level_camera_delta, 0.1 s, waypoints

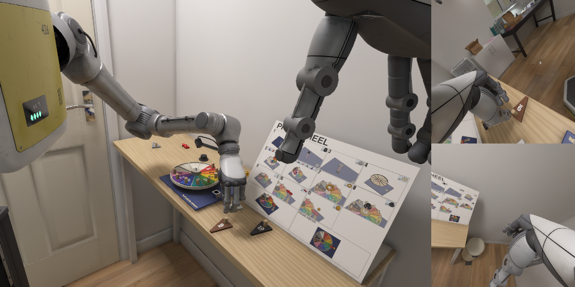R 123 81 213, 0 100 0, 99 0 16, 104, tips 9 -10 133, 25 112 135, 7 113 135, -11 113 131. L 58 450 638, 2 100 -9, -23 9 97, 17, tips 16 -34 134, 25 -67 135, 6 -67 135, -11 -44 71. Base. Camera 519, 2 38 93, 100 -5 0

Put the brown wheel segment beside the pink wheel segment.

R500500499500500500500 L499517499500499500501t500500500i501500500r500500500 B500500500
